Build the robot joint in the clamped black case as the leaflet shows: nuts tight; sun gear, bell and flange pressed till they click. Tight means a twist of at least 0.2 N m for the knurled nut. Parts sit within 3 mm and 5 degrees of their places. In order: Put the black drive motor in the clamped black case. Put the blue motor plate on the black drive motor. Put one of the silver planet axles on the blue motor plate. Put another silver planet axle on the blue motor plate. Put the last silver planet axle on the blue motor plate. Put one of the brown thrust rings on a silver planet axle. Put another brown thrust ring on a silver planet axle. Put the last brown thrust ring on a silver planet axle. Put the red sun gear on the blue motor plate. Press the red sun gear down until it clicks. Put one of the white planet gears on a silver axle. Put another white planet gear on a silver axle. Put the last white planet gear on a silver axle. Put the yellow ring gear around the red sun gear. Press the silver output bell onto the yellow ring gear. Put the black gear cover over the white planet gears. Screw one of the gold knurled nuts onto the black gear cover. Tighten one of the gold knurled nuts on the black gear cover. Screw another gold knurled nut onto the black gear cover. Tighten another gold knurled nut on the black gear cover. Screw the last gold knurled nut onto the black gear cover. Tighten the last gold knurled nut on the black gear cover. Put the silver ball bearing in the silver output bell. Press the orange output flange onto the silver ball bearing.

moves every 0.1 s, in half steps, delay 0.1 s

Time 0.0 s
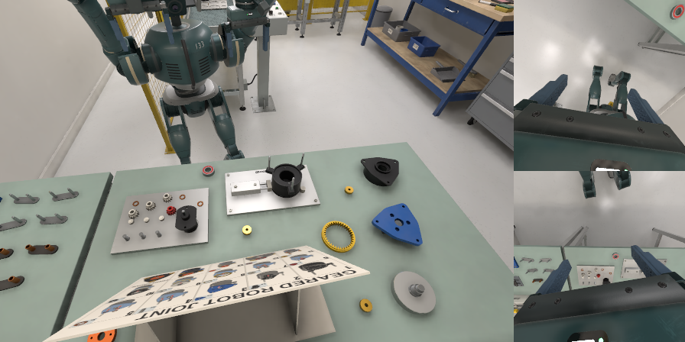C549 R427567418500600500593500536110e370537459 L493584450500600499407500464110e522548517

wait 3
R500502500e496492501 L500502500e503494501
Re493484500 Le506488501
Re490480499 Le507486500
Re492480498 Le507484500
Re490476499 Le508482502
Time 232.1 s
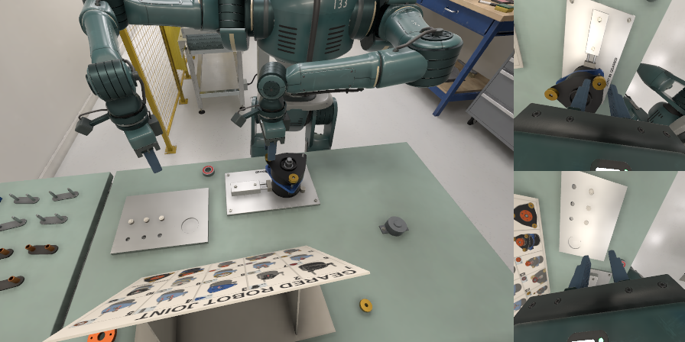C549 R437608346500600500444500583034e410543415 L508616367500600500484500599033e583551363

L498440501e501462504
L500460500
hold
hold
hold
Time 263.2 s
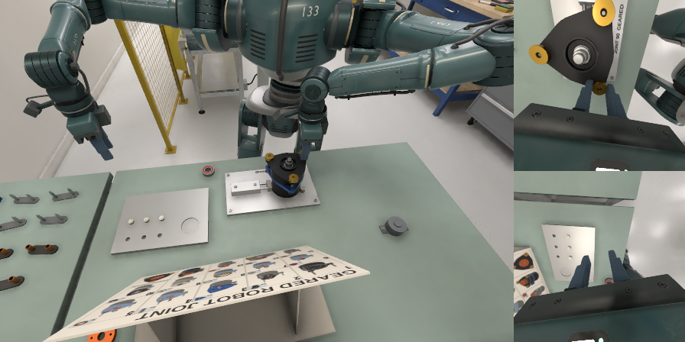C549 R404608357500600500461500592034e391543430 L533623370500600500512500599025e600542346

hold
hold
L499498498498452501510
L499498498498406501506e503502501
L500500500500388500500
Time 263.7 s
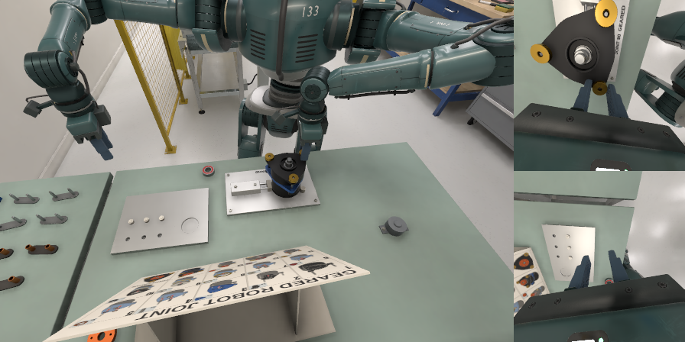C549 R404608357500600500461500592034e391543430 L533623370500600500494500600032e600542346

L500500500500388500500
L500500500498388501500e504502499
L500500500498388501500
L501502502500388500500
L501502502500388500500e500504500
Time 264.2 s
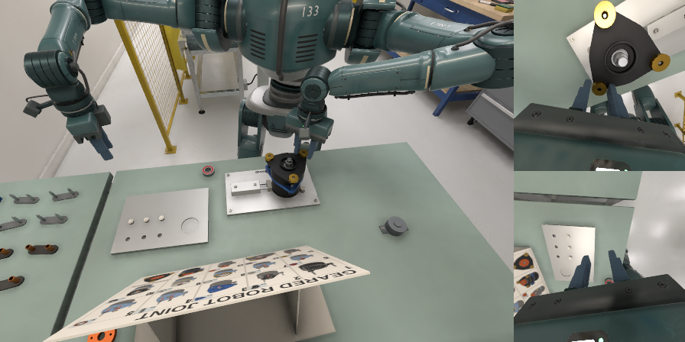C549 R404608357500600500461500592034e391543430 L533623370500600500410500544031e600543346

L500500500498388501500
L500498500498388501500
L500500500500388500500e500504500
L500500500500388500500
L500500500498390501500
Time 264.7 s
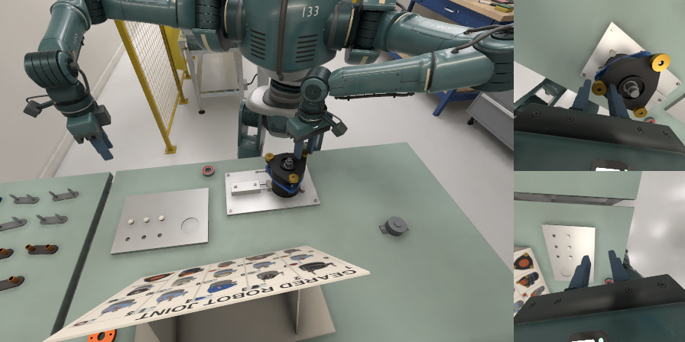C549 R404608357500600500461500592034e391543430 L533623370500600500417500445031e601545346

L500500500498388501500
L500500500500388500500e500502500
L500500500500388500500
L500500500499388498500
L500500500499390498500
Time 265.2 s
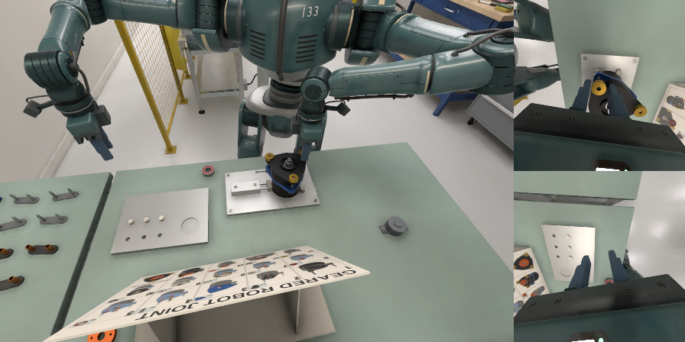C549 R404608357500600500461500592034e391543430 L533623370500600500506500400031e601546346

L500500500498390501500e498502501
L500500500498388501500
L500500500498388501500
L500500500500386500500
L500500500500388500500e500506500
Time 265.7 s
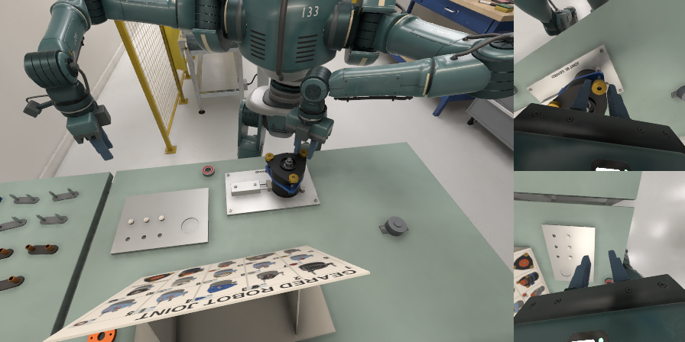C549 R404608357500600500461500592034e391543430 L533623370500600500589500454031e602548346

L500500500499404498484
L500500500500482500500
L500500500500564500500e496494501
L500500500500604500500
L500500500500610500500
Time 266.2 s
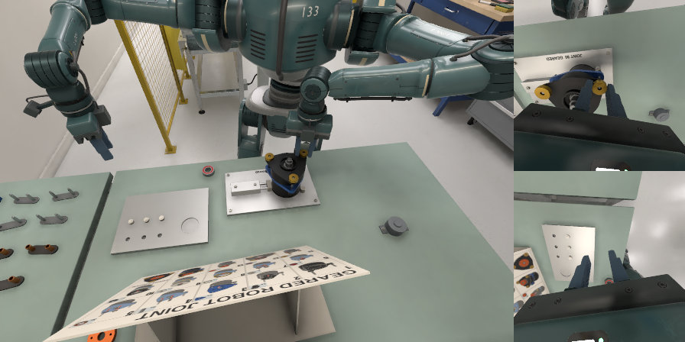C549 R404608357500600500461500592034e391543430 L533623370500600500595500470025e602549346

L500500500502614499500e497492499
L500500500502614499500
L500500500502612499500
L502500499500612500500e498490501
L502500499503612501500
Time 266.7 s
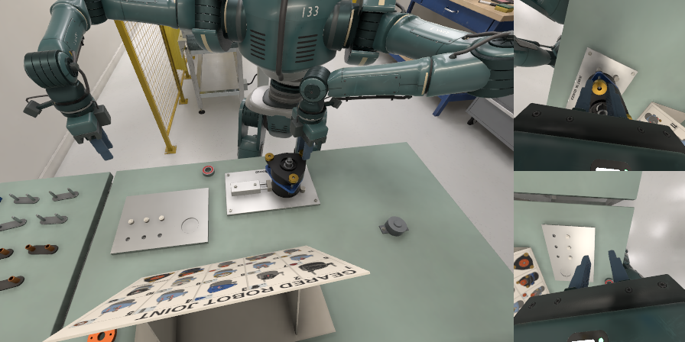C549 R404608357500600500461500592034e391543430 L533623370500600500522500402025e601547346

L502500499502612499500
L502500499502612499500e500492500
L502500499502610499500
L501500497502610499500
L501500497502612499500e500492500
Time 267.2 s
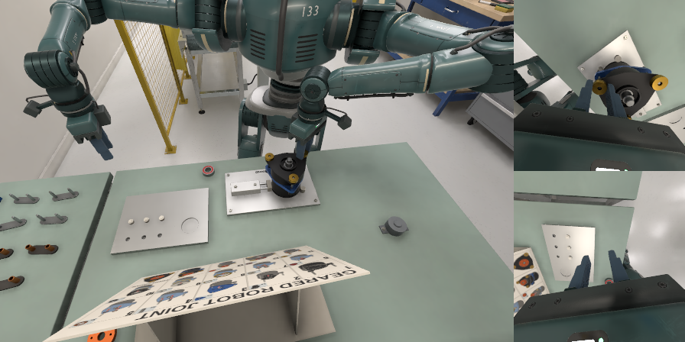C549 R404608357500600500461500592034e391543430 L533623370500600500427500432025e601545346

L501500497502612499500
L501500497500610500500
L501500497500610500500e498492501
L501500497500612500500
L499500498500612500500
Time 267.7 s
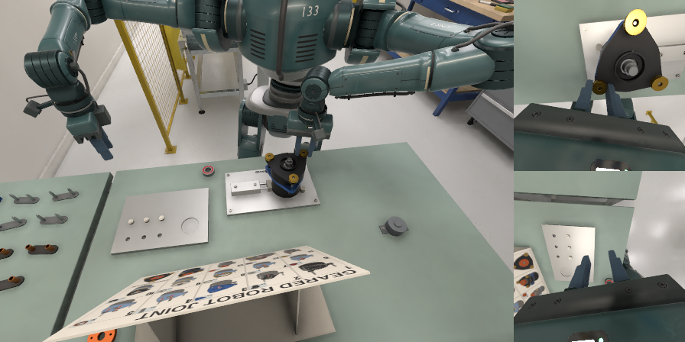C549 R404608357500600500461500592034e391543430 L533623370500600500404500529025e601544346

L498500497500612500500
L498500497502612499500e493492500
L499500498502612499500
L499500498500612500500
L499500498501604502500
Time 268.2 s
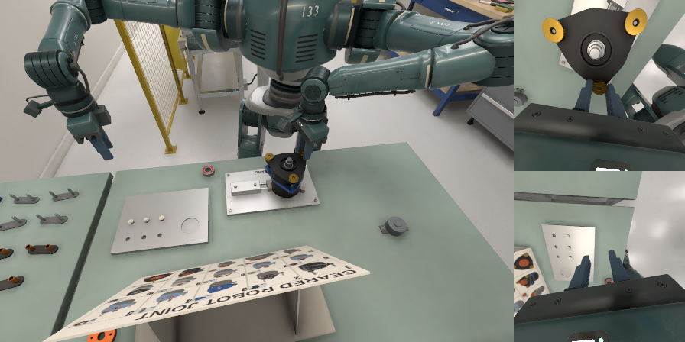C549 R404608357500600500461500592034e391543430 L533623370500600500476500597025e600542346

L499500498501566502500e497494502
L497500499500522500500
hold
hold
L499500498500456500510
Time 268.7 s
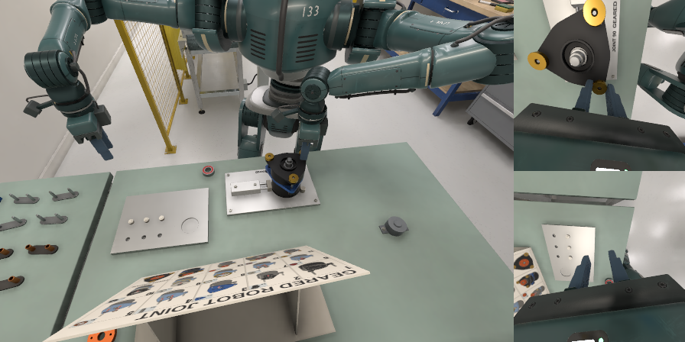C549 R405608357500600500461500592034e391543430 L533623370500600500516500599025e599541346

L499500498498410501506
L499500498498392501500
L498500501500392500500e502502499
L500500500500392500500
L500500500498394501500
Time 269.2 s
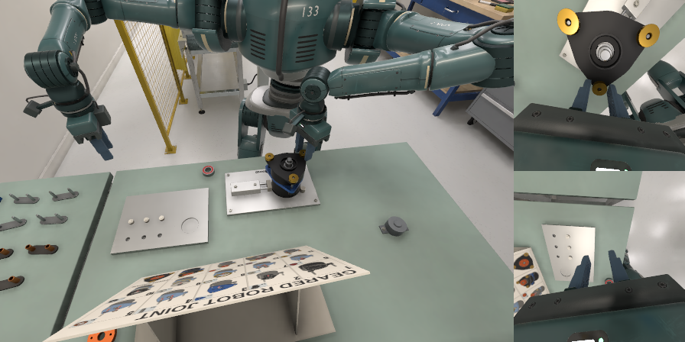C549 R404608357500600500461500592034e391543430 L533623370500600500439500579031e600543346

L501500502498394501500e503504501
L501500502500394500500
L500500500500392500500
L500500500500400500500e500502500
L500500500498438501500
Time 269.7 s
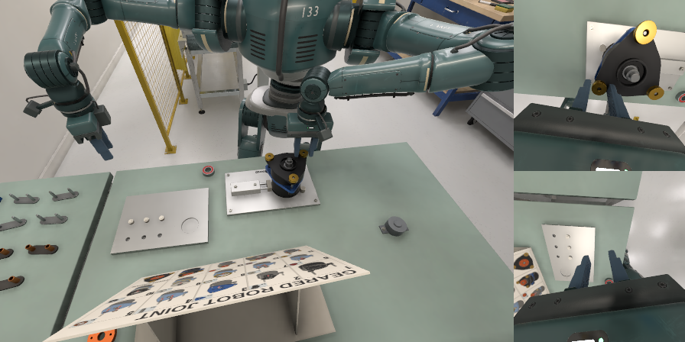C549 R404608357500600500461500592034e391543430 L533623370500600500400500492031e600544346

hold
hold
L500500500500500500484
hold
hold
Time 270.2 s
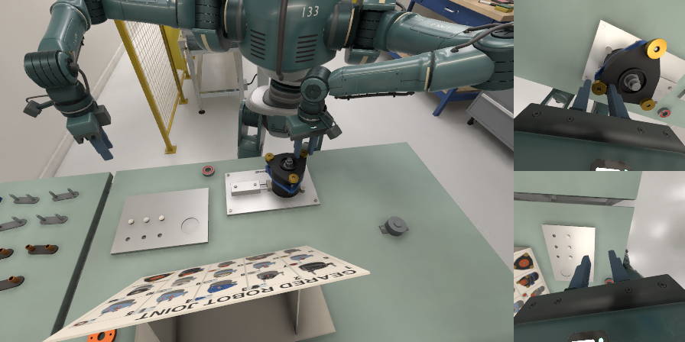C549 R404608357500600500461500592034e391543430 L533623370500600500404500474026e600544346

hold
L500500500500508500500
L500500500502544499500
L500500500502584499500
L500500500502602499500
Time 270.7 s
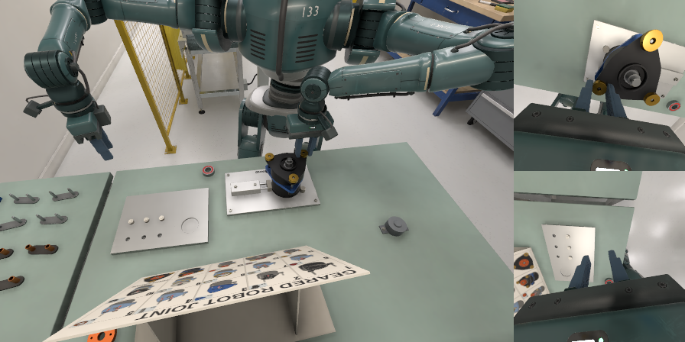C549 R404608357500600500461500592034e391543430 L533623370500600500400500495024e600544346

L500500500500606500500e500492500
L500500500500606500500
L500500500502600499500
L500500500502564499500
L500500500500526500500
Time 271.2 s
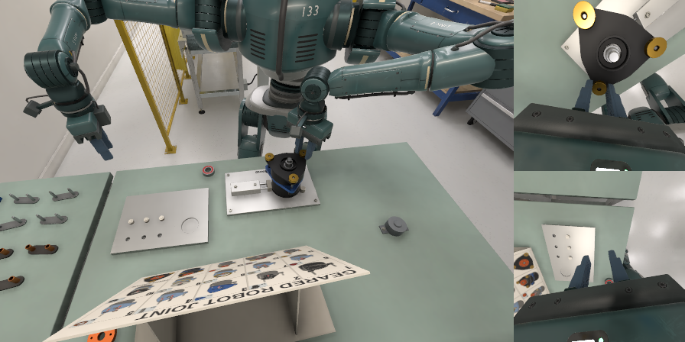C549 R404608357500600500461500592034e391543430 L533623370500600500437500578025e600543346

hold
hold
L500500500500544500500e500492500
L500500500500588500500
L502500499500606500500
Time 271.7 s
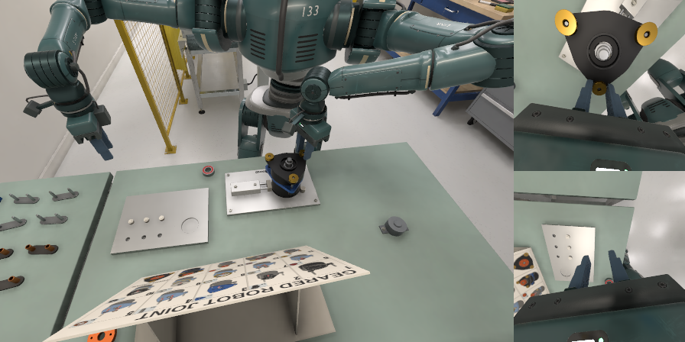C549 R404608357500600500461500592034e391543430 L533623370499600500458499591025e600543346

L502500499499600498500
L502500499499562498500
L499500498500524500500
hold
hold
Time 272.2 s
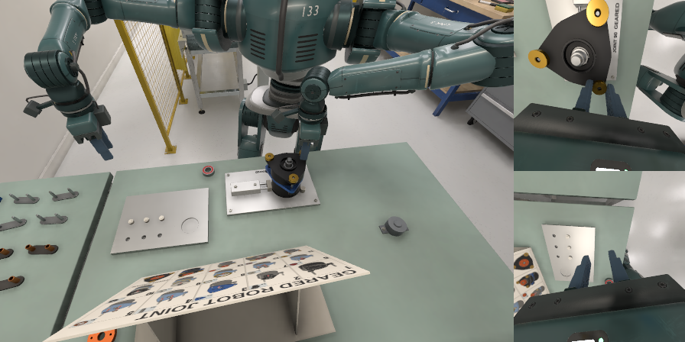C549 R404608357500600500461500592034e391543430 L533623370500600500513500599024e600543346

L499500498500502500510
L499500498500500500509
L500500500500500500500
hold
hold
hold
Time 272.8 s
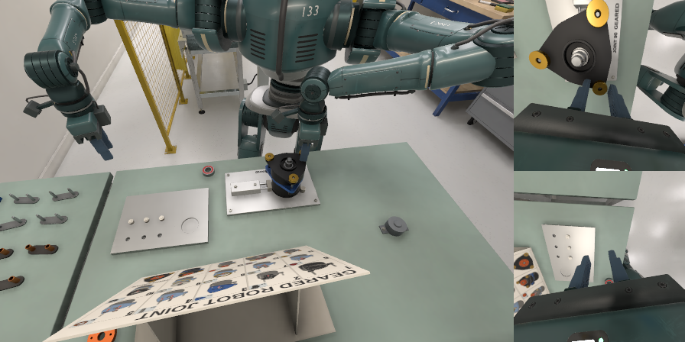C549 R404608357500600500461500592034e391543430 L533623370500600500513500599033e600543346

R517510508500498500523 L500488500
R537522516500494500500 L500474500e506480506
R560536525500490500500 L504462495500496500500e512472511
R576546531500488500500 L511458488500490500500e524474515
R587550533500488500500 L525468473500480500500
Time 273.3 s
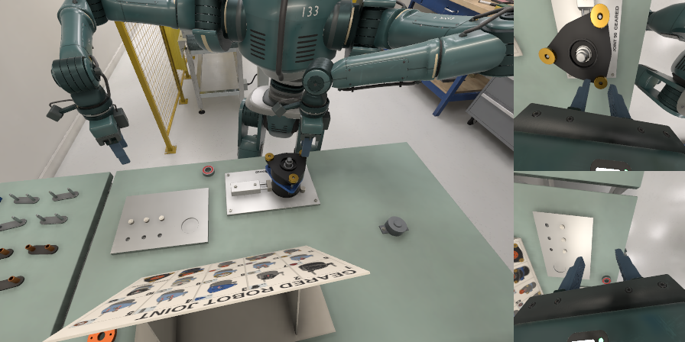C549 R414613361500600500456500590057e390544431 L534617369500600500511500599033e601539347

R589550532500488500500 L538482460500472500500
R588552535502488499500 L545492453502466499500
R586550534502486499500e507520467 L547494452500464500500
R586552534500486500500 L547496449500462500500
R587550533499488498500 L546496450500464500500e546506529
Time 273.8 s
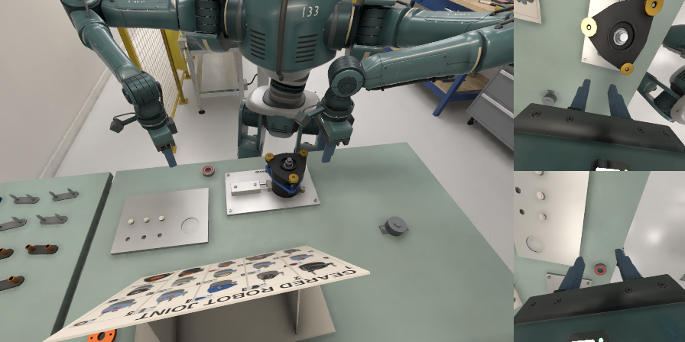C549 R438627370500600500445500584057e391547425 L544613358499600500483500598033e616538354

R587550533499488498500 L546494450499464498500e541500528
R582550532500488500500 L546494450499464498500e538504528
R560546525502490499500 L549496450500464500500e532510526
R533538514 L547494449500462500500
R514524507500498500500 L547494449499462498500
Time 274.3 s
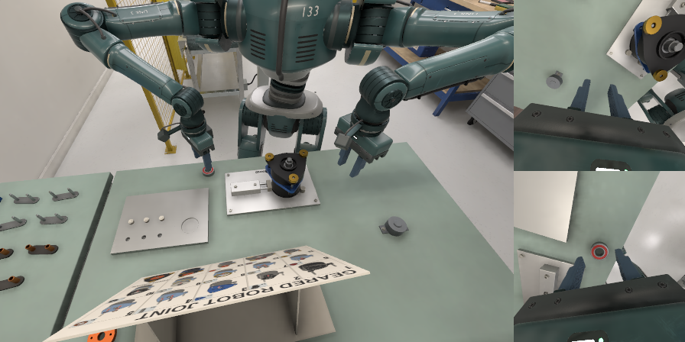C549 R458641378500600500437500578057e398553408 L558611342499600500447499585033e629541363

L546494450499464498500
L546494450499464498500
L546494450500462500500
R499500498 L546494450500462500500
L547496449499464498500
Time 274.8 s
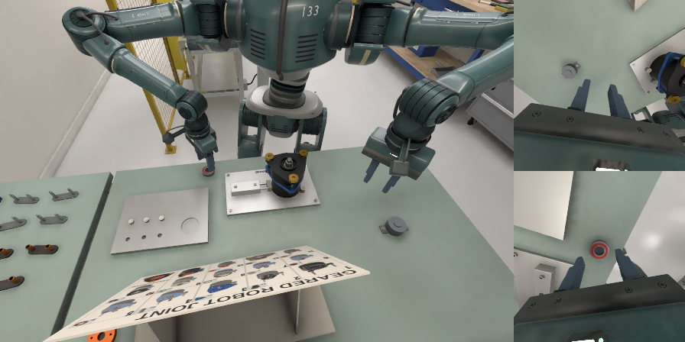C549 R459642378500600500437500578057e398553407 L569609330499600500423499564033e633543367

L547496449499464498500
L546494450500464500500e503496505
L544494454500466500500
L537494458499470498500
L522498476499482498500
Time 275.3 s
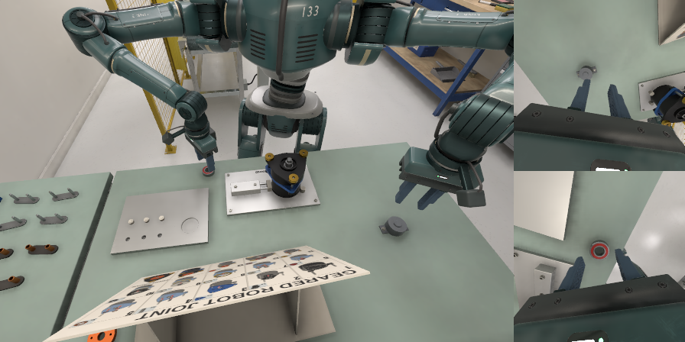C549 R459642378500600500437500578057e398553407 L582608317500600501407499536033e635543369

hold
hold
hold
R500512500
R501524502
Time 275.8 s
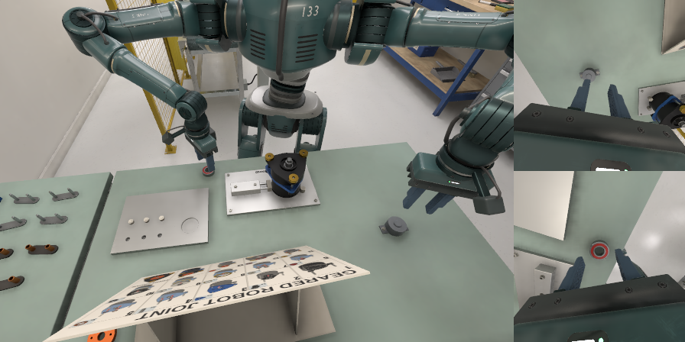C549 R459642378500600500437500578057e398553407 L584608315500600500405500531033e635543369

R501530502
R500530500
R500524500
R500516500
hold
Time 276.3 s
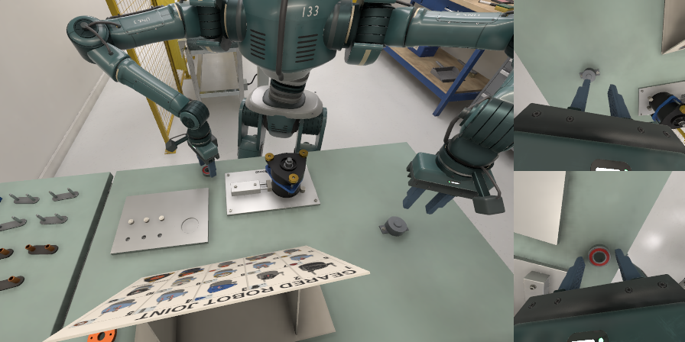C549 R459649378500600500437500578057e399557405 L584608314500600500405500531033e635543369

hold
R501500502500500500475
hold
hold
hold
